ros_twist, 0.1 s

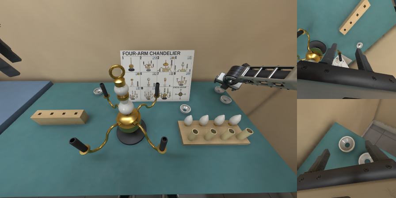R 624 -482 84, 54 -43 -72, -67 -74 -6, 95. L 366 353 355, 20 8 -98, 84 49 21, 50. Base. Head 0 46. Camera 121 0 477, 70 0 -72, 0 -100 0

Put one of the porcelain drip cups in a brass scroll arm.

right_twist: {linear: {x: 0.025, y: -0.018, z: -0.028}, angular: {x: -0.17, y: 0.07, z: 0.17}}
right_gripper: {position: 0.095}
left_twist: {linear: {x: 0.000, y: 0.000, z: 0.000}, angular: {x: 0.00, y: 0.00, z: 0.00}}
left_gripper: {position: 0.050}
cmd_vel: {linear: {x: 0.000, y: 0.000}, angular: {z: 0.00}}
head: {pan: 0.00, tilt: 0.00}
